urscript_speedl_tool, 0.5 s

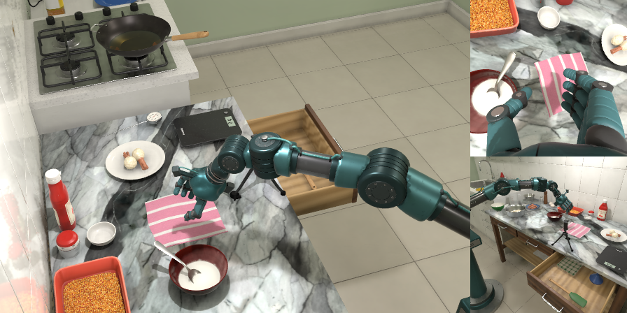R -163 1145 1147, -54 83 15, -4 -21 98, 53, tips 0 -39 144, 35 32 147, 12 32 147, -12 33 147, -35 32 147. Camera 2106, -2 65 76, 100 3 0

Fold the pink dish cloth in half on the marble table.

speedl(in_tool([-0.051, 0.059, 0.046, 0.20, 0.02, 1.62]), a=5)
rq_move(154)
set_thumb([0.000, 0.008, 0.000])
set_index([0.000, 0.001, 0.000])
set_middle([0.000, 0.001, 0.000])
set_ring([0.000, 0.001, 0.000])
set_little([0.000, 0.001, 0.000])
